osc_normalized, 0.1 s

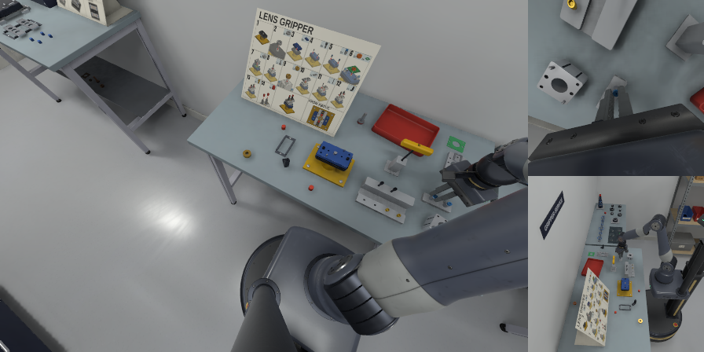R 444 -174 42, 0 0 -100, 68 73 0, 11. Base. Head 30 64. Camera -5 184 611, 38 22 -90, 50 -87 0

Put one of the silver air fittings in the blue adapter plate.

[0.000, 0.048, 0.076, 0.002, 0.002, -0.055, 1.00, 0.000, 0.000, 0.000, 0.000, 0.000]
